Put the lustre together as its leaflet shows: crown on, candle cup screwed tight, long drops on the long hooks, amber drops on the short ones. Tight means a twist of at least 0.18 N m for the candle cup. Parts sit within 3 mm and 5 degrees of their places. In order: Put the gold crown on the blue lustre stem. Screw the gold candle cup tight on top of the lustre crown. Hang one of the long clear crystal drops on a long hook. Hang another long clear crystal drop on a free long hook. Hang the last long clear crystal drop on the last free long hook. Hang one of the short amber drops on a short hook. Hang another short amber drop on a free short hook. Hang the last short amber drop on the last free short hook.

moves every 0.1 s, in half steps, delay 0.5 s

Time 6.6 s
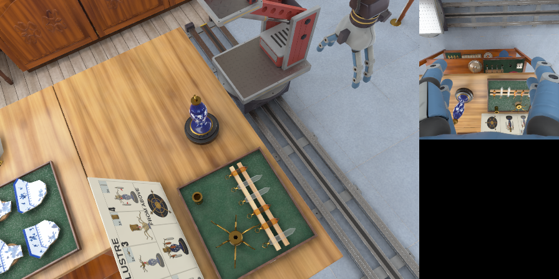C564 R579678389500600500548500412126t518426647i518574647m482574647r482426647e532610471

hold
R485502493
R461502482503500500500
R434508478508500500500
R417514480513500502500
R403522492520500503500
R398524504525500500500
R394524514527500499500
R394520523525500498500
R394518528521500496500
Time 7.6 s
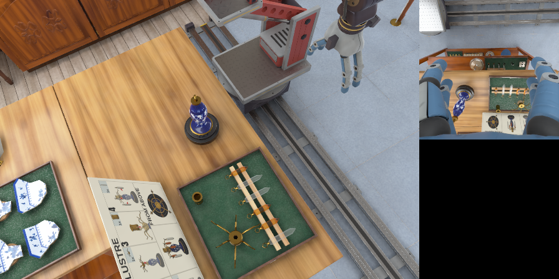C564 R568680385500600505548505412126t518426647i518574647m482574647r482426647e526611467

R393518531518500496500
R393516534513500496500
R396514534509502494500
R398510538503502494500
R398512541500502494500
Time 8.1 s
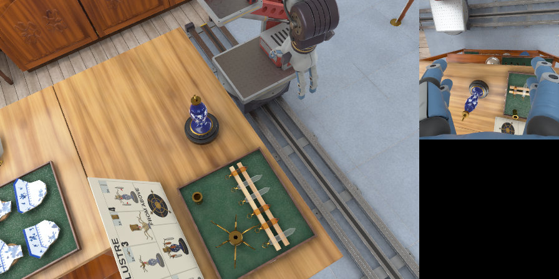C564 R541685390501597526548522415126t518426647i518574647m482574647r482426647e513610463

R399510545497500497500
R399512545494500497500
R402508548492500500500
R402508551490502498500
R404508554489502500500
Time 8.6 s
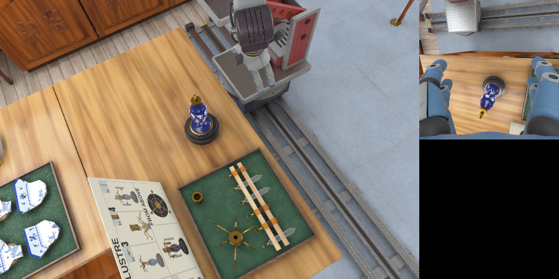C564 R514689400507595532548525416126t518426647i518574647m482574647r482426647e498600469

R404508557487500501500
R407504557489500503500
R407504560489500503500
R409504561487500504500
R410502562486500505500
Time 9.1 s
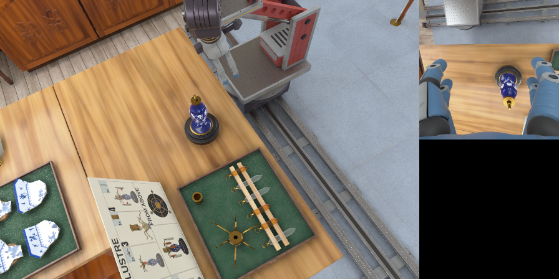C564 R488692412509597524548517414126t518426647i518574647m482574647r482426647e486588481

R413500560484500507500
R419500557484500507500
R433500549486500508500
R447500540487500510500
R466500528491500508500
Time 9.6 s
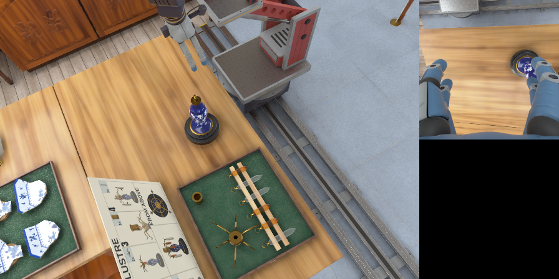C564 R465693427507599513548508412126t518426647i518574647m482574647r482426647e478580497

R484500515496500504500
hold
hold
hold
B500501500
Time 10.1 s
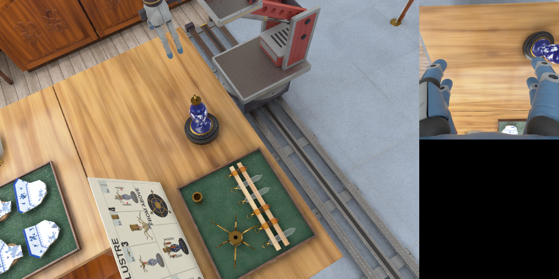C564 R448693438501600500547500412126t518426647i518574647m482574647r482426647e476575510

B500505500
B500511500
B500517500
B500522500
B500527500
B500532500
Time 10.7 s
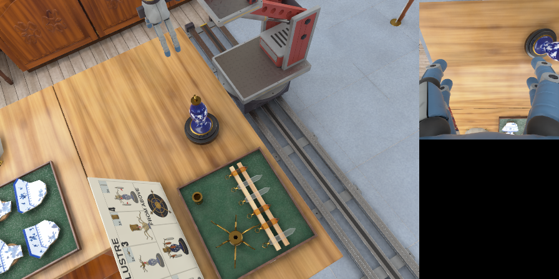C564 R448693439500600500547500412126t518426647i518574647m482574647r482426647e476574510

B500537500
B500542500
B500546500
B500551500
B500555501
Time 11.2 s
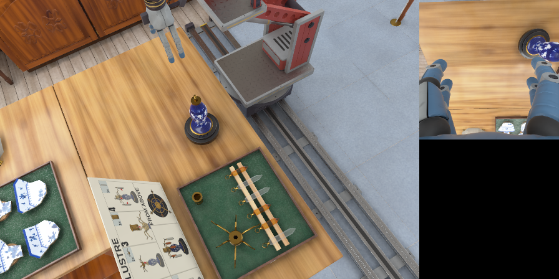C564 R453693429500600500547500412126t518426647i518574647m482574647r482426647e482574499

B500559501
B500562500
B500566500
B501569500
B501571500
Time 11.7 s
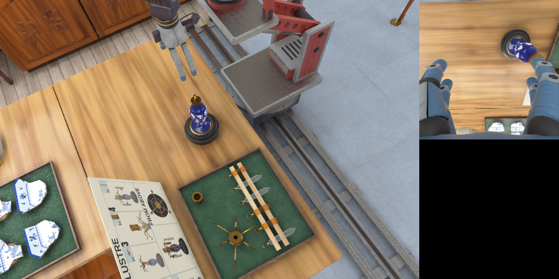C564 R464693409500600500547500412126t518426647i518574647m482574647r482426647e493574478

R499500499 B500573500
B500575501
B500577501
B500578500
B500579500
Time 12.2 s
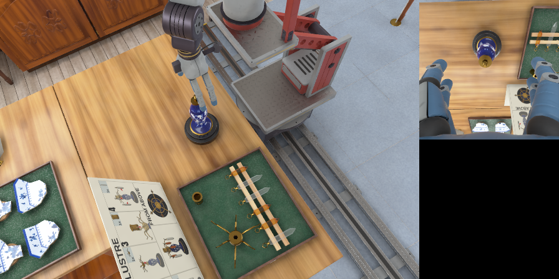C564 R480693379500600500548500412126t518426647i518574647m482574647r482426647e509574447

B501579500
B501579500
B500578500
B500578501
B500577501
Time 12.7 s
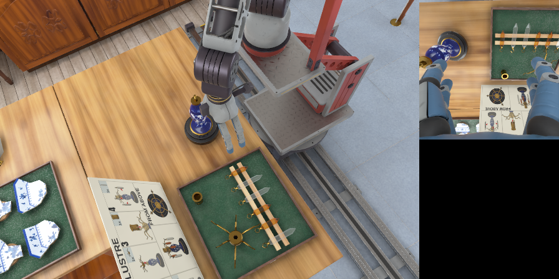C564 R499693345500600500548500412126t518426647i518574647m482574647r482426647e528574412

B500575500
B501573500
B501571500
B500568500
B500565500
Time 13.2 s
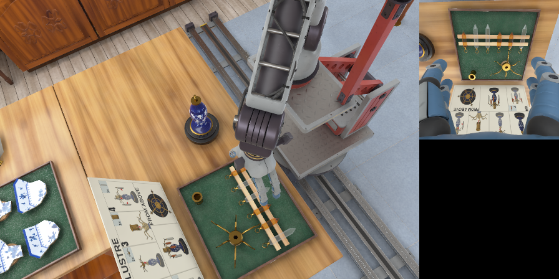C564 R518693309500600500548500412126t518426647i518574647m482574647r482426647e548574377

B500562500
B500558501
B501554501
B501550500
B500546500
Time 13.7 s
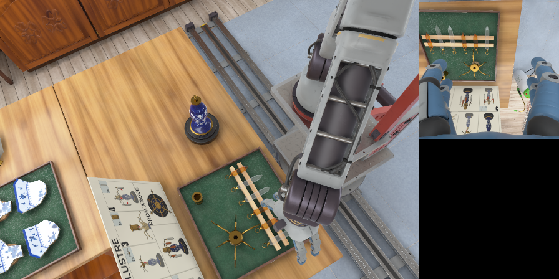C564 R536693276500600500548500412126t518426647i518574647m482574647r482426647e565574345

B500541500
B500536500
B500531500
B500526500
B501521500
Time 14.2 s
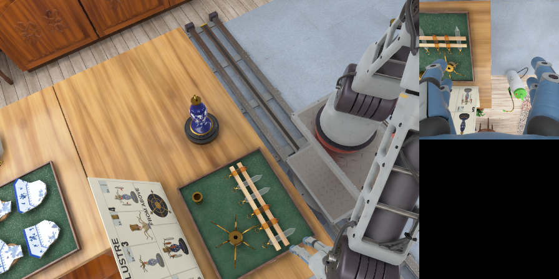C564 R549693251500600500548500412126t518426647i518574647m482574647r482426647e578574321

B500515500
B500510500
hold
hold
hold
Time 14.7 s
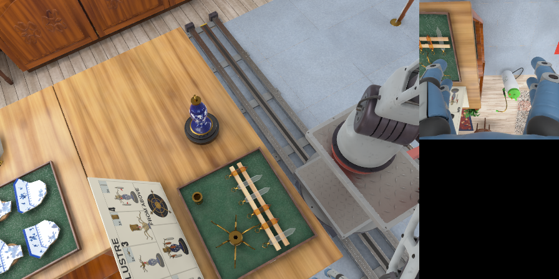C564 R558693237500600500548500412126t518426647i518574647m482574647r482426647e585574307

hold
hold
R484512515500504500500t500501500i500499500m500499500r500501500
R467526529500508500500t500505500i500495500m500495500r500505500
R450538543501514499500t500508500i500492500m500492500r500508500
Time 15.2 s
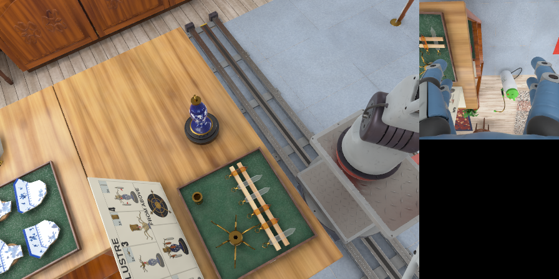C564 R559693234500600500548500412126t518426647i518574647m482574647r482426647e586574305

R443544550501516499500t500510500i500490500m500490500r500510500
R436550557501520499500t500510500i500490500m500490500r500510500
R436552560501520501500t500508500i500490500m500490500r500510500
R434552561501520501500t500506500i500489500m500489500r500510500
R435552563501520501500t500505500i500489500m500489500r500511500
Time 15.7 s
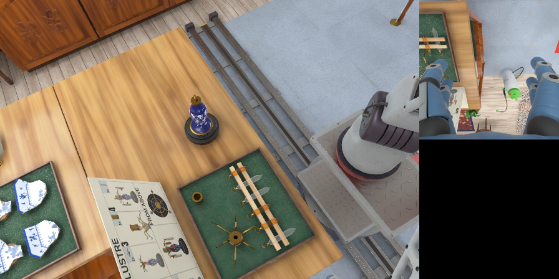C564 R555696237500600500545500410125t518430647i518570647m482570647r482430647e583575305

R435554563501520501500t500506500i500489500m500489500r500511500
R437554561501518501500t500507500i500489500m500489500r500511500
R434554561501518501500t500508500i500489500m500489500r500511500
R434554561501518501500t500508500i500496500m500496500r500504500
R433554560500520503500t500508500i500496500m500496500r500504500
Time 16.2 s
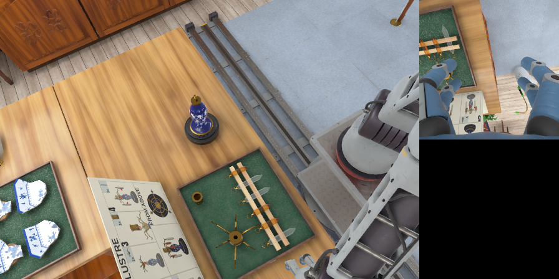C564 R538709252501600501528500404095t518443647i518554647m482554647r482446647e573577304

R433554560500520503500t500508500i500497500m500497500r500503500
R436550560500520503500t500500499i500494499m500494499r500506499
R438546557499520501500t500509499i500481497m500481497r500519497
R448540550499518501500t500502500i500499500m500499500r500501500
R457536542499516501500t500507500i500496500m500496500r500505500
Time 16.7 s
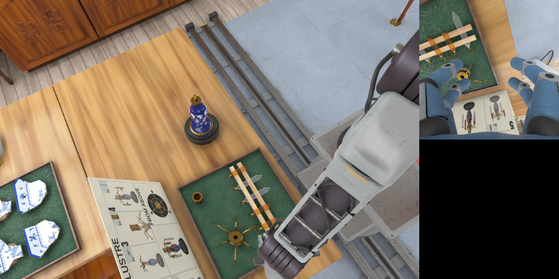C564 R521723268501600501512501401070t518454647i518541647m482541647r482459647e558583303

R470530529500510503500t500499500i500509501m500509501r500491501
R480526520501506501500
R491514508
R497504503500502500500
hold
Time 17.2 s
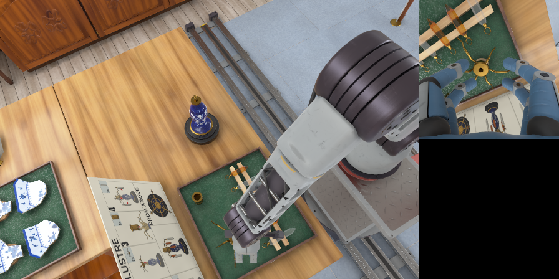C564 R506735282501600500495500400052t518463647i518530646m482530646r482469646e543590306

R500500500
R500504500
R497520500500496500500
R493540498500494500500
R493548498500494500500
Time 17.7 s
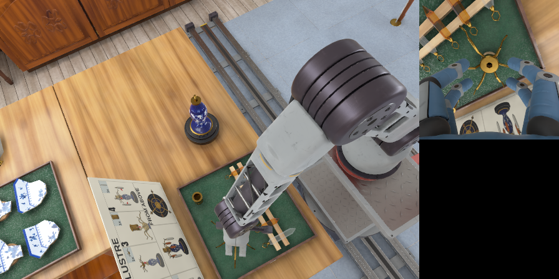C564 R502740286500600500490500400059t518462646i518537647m482537647r482463647e540592306

R496546501
R499538501
R500534500
R500520500
R500508500
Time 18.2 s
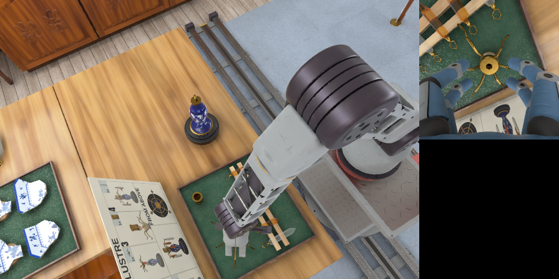C564 R501745286500600500493500400059t518462646i518537647m482537647r482463647e535597304

hold
hold
Rt500502500i500498500m500498500r500502500
Rt500505500i500495500m500495500r500505500
hold
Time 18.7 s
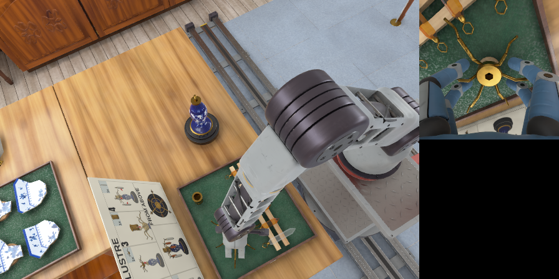C564 R501753286500600500494500400059t518462646i518537647m482537647r482463647e531602302

Rt500505500i500495500m500495500r500505500
Rt500505500i500495500m500495500r500505500
Rt500505500i500495500m500495500r500505500
Rt500505500i500495500m500495500r500505500
Rt500505500i500495500m500495500r500505500
Rt500505500i500495500m500495500r500505500
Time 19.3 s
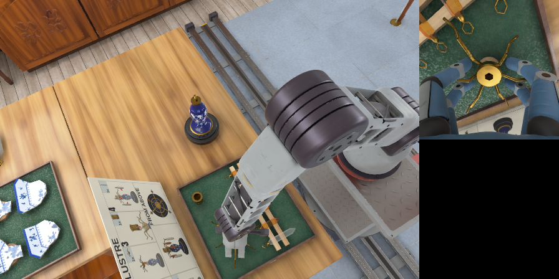C564 R501753286500600500494500400049t518467646i518533647m482533647r482467647e531602302

Rt500505500i500495500m500495500r500505500
Rt500505500i500495500m500495500r500505500
Rt500505500i500495500m500495500r500505500
Rt500505500i500495500m500495500r500505500
Rt500499500i500495500m500495500r500505500
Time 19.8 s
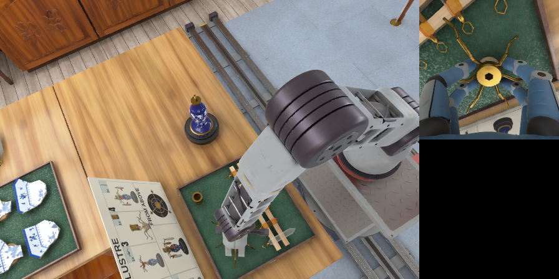C564 R501753286500600500494500400034t518475646i518525647m482525647r482474647e531602302

Ri500499500m500495500r500502500
Rm500494500r500500499
Rt500505499i500495498m500496498r500506498
Rt500510497i500488496m500490496r500512496
Rt500510497i500487496m500488495r500514496
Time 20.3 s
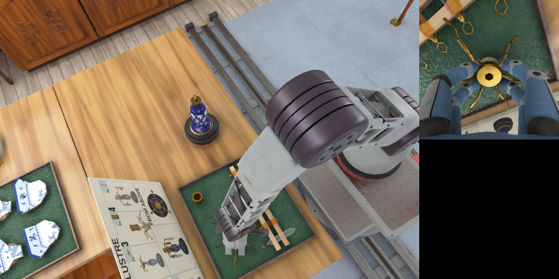C564 R501753286500600500494500400024t519480647i518520647m482520647r482480647e531602302

R500490500i500488496
R500478500i500488496m500487495
R499466499r500512496
R499462499t500508497i500487495r500513495
R500462500t500509497i500486495m500486495r500515495
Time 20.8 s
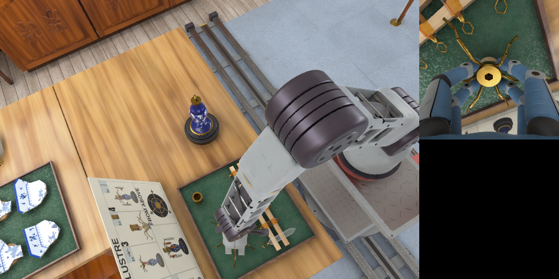C564 R501753286500600500494500400021t519481646i518518646m482518647r482482646e531602302

R501468501t500511497i500484494m500484494r500516494
R500480500t499511496m500483493
hold
Ri500483494r500516494
hold
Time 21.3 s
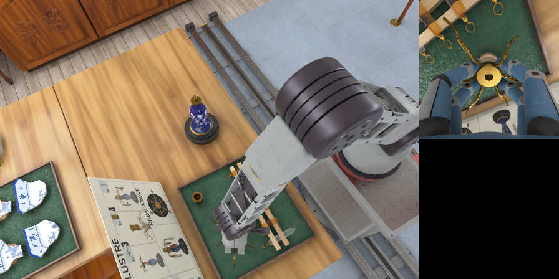C564 R501745286500600500494500400020t519482646i518518646m482517646r482482646e535596304

R499496504
R493480518
R484464538500502500500
R475452560500504500500
R471450576500506500500
R468450587500508497500
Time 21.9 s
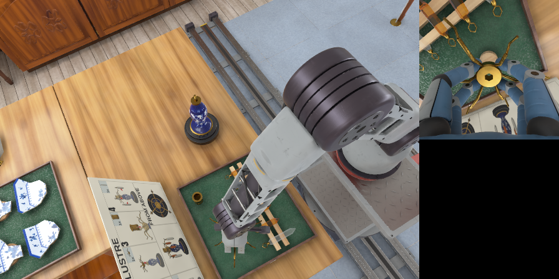C564 R501743286500600500494500400019t519482646i518517646m482517646r482482646e537595305

R466452594500508497500
R466454600501508499500
R467454601503510500500
R465454599503508500500
R463452597503508500500
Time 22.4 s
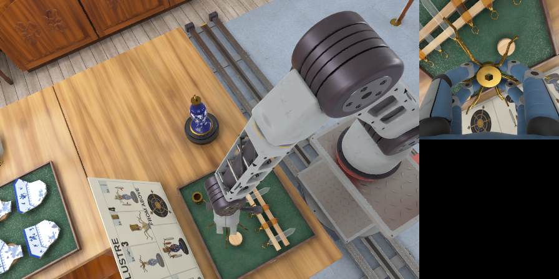C564 R495732302501600500490500401019t519482646i518517646m482517646r482482646e540588318

R465450596504506501500m500485494
R463448594506506503500
R465446593504506504500
R465444590504506504500
R466444591504506504500
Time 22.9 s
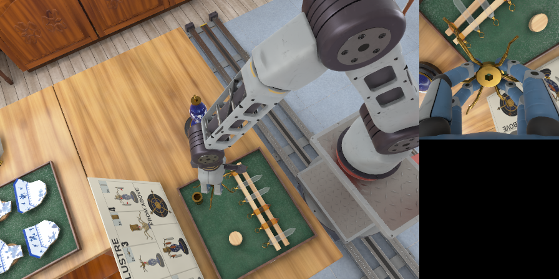C564 R486720327501600500483500402019t519482646i518517646m482517646r482482646e544583333

R466446591504506504500
R469450597503508503500
R469456600501508501500
R469468603499508499500
R470480601497508497500
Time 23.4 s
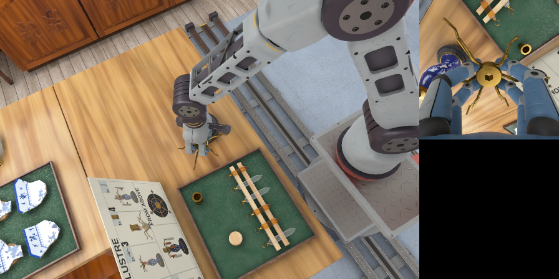C564 R477706351498600503477503403019t519482646i518517646m482517646r482482646e549581343

R476500590494510497500
R482514576493510496500
R488524554493508496500
R494522534
R497514514499502499500
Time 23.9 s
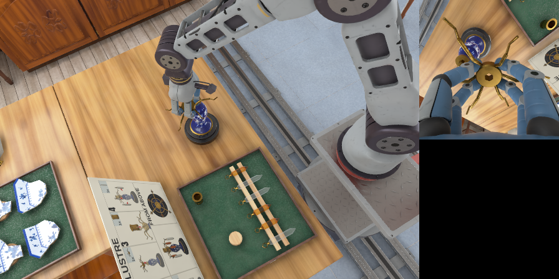C564 R469697377498600503471502404019t519482646i518517646m482517646r482482646e547583354

hold
hold
hold
R511498497
R523498495
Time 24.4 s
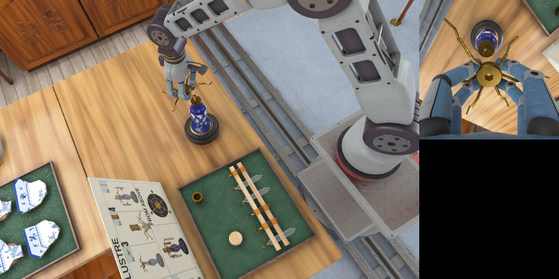C564 R466701389501600498465498406019t519482646i518517646m482517646r482482646e540589362

R528498492
R526498492
R524498493
R518498496
R510498496
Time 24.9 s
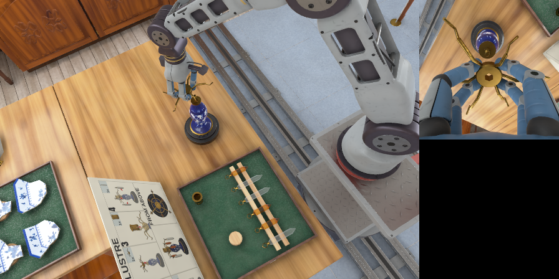C564 R468701389502600498465498406019t519482646i518517646m482517646r482482646e542588361

R504500499
R501506499
R500516500
R500522500i500484493m500486495
R500522500
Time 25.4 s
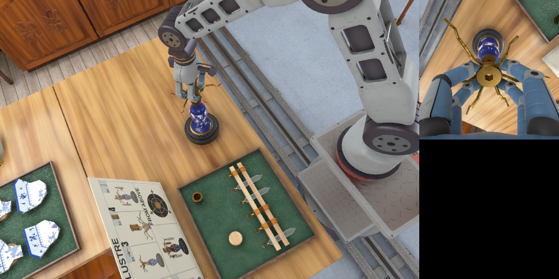C564 R473701387501600498465498406019t519482646i518517646m482517646r482482646e545585360

R500522500
R500522500
R500522500
R500520500
R500514500
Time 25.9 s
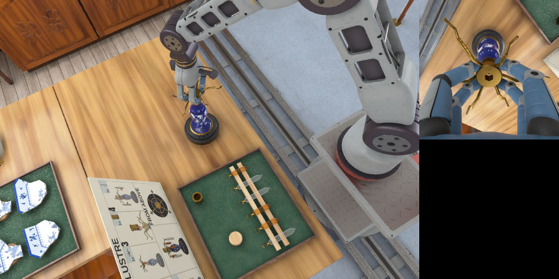C564 R474705387502600498465498406019t519482646i518517646m482517646r482482646e543586361

hold
hold
Rt500507497i500488495m500489496r500512495
Rt500503499i500496499m500496499r500504499
Rt500499500i500501500m500501500r500499500
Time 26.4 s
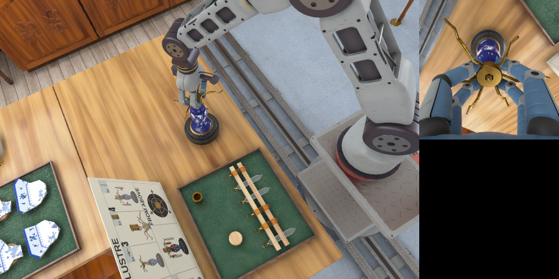C564 R474710387502600498465498406018t519483646i518517646m482517646r482483646e541588362

hold
Rt500499500m500501500r500499500
Rt500499500i500501500m500501500
Rt500497500i500503500m500503500r500497500
Rt499492500i500508500m500509500r500492500
Rt499487500i500513500m500514500r500487500
Rt500487500i500516500m500515500r500486500
Rt500489500m500512500r500488500
hold
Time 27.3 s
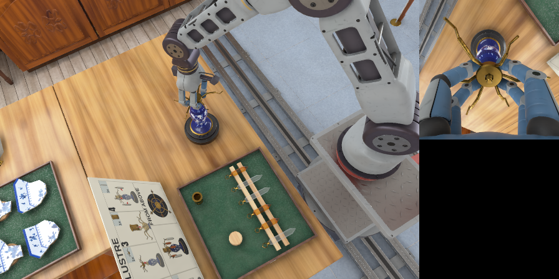C564 R474710387501600498465498406024t519480646i518520646m482519646r482481646e541588362

Rm500503500
hold
R500498500
R500484500
R499466499
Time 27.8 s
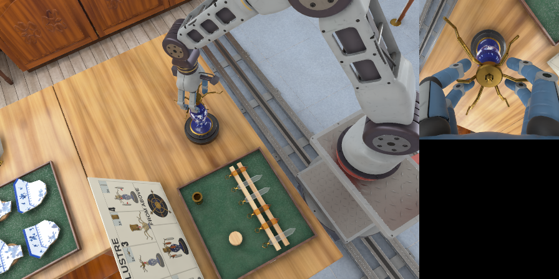C564 R474710387501600498465498406057t518463646i518537646m482537646r482464646e541588362

R494452491501492501500
R486452480504478501500
R472458454508452503500
R456470429511430503500
R446482410513416504500
R446498404513412504500
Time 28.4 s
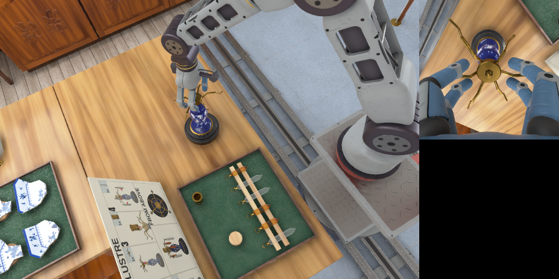C564 R473705387501600498467499406059t518462646i518537646m482537646r482463646e544586360

R456518400510416504500
R466536399506424503500
R486552402501434501500
R501566407499444499500
R517572411496452496500
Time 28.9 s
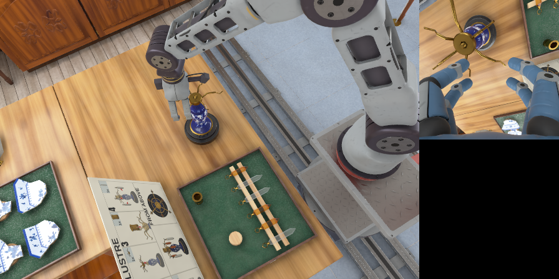C564 R463698369496600507526508404059t518462646i518537646m482537646r482463646e543584350

R524574415494456494500
R529570418494456491500
R531570420494456491500
R529572418496454493500
R529572421497454494500
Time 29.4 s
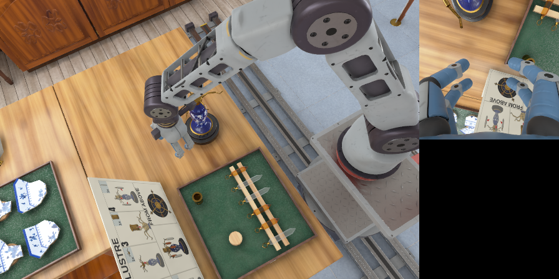C564 R460712344493600506574509433059t518462646i518537646m482537646r482463646e536588340

R525564428499458496500
R521554441499464499500
R513544456499472499500
R507534473499482499500
R502518487500490500500
